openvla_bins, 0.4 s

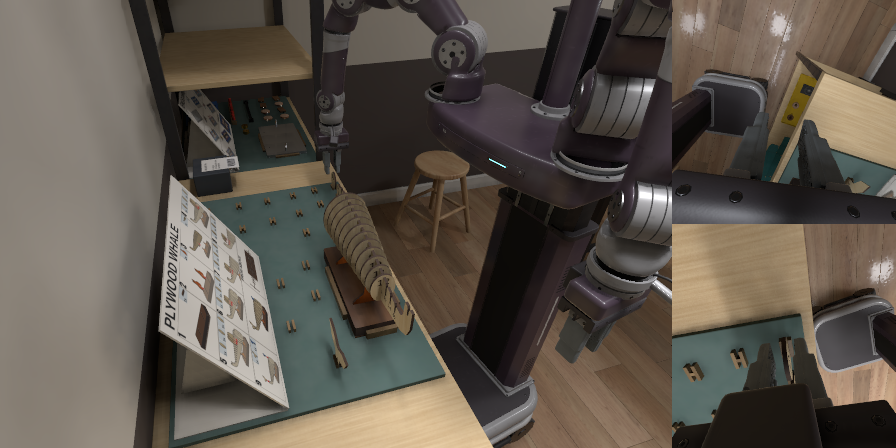R -12 -174 1308, 1 81 59, 96 -17 22, 22. L 334 166 576, 0 80 60, -90 26 -35, 32. Base. Camera 708, -1 -80 -59

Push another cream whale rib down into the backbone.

128 133 132 130 130 129 59 128 128 128 128 128 128 86 128 128 128
